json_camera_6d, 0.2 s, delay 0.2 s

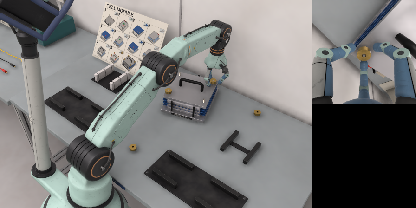R 259 -106 1464, 2 75 66, -98 -13 18, 41, tips 0 -28 146, 25 14 147, -25 14 146. Base. Camera 991, -2 -75 -66
{"arm": {"position": [0.259, -0.106, 1.464], "rotation": [-0.219, 0.649, -0.728, -0.975, -0.131, 0.177], "gripper": 0.041, "thumb": [0.000, -0.028, 0.146], "index": [0.025, 0.014, 0.147], "middle": [-0.025, 0.014, 0.146]}, "base": [0.000, 0.000, 0.000]}

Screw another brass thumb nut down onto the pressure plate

{"arm": {"position": [0.259, -0.106, 1.464], "rotation": [0.527, 0.555, -0.643, -0.850, 0.362, -0.384], "gripper": 0.042, "thumb": [0.000, -0.028, 0.146], "index": [0.026, 0.015, 0.146], "middle": [-0.025, 0.014, 0.147]}, "base": [0.000, 0.000, 0.000]}
